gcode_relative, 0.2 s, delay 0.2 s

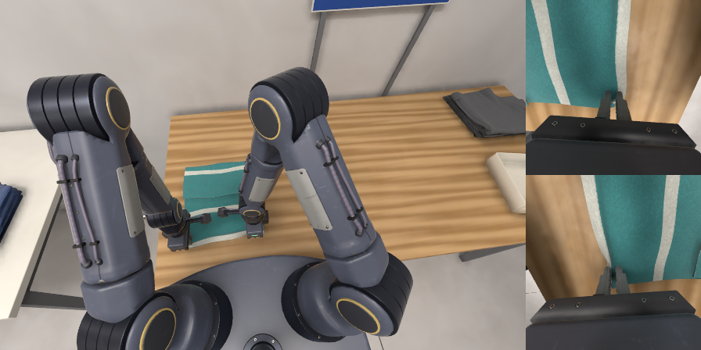R 304 -17 16, 0 0 -100, 100 -4 0, 9. L 295 202 16, -1 0 -100, -100 3 1, 9. Base. Head -8 58. Camera 40 -9 779, 52 -7 -85, -14 -99 0

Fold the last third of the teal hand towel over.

T1 G91 G1 X1.4 Y0.2 Z-0.2 A0.0 B0.0 C0.0 S5.8
T2 G91 G1 X1.6 Y-0.3 Z0.4 A-0.1 B0.2 C0.0 S0.0
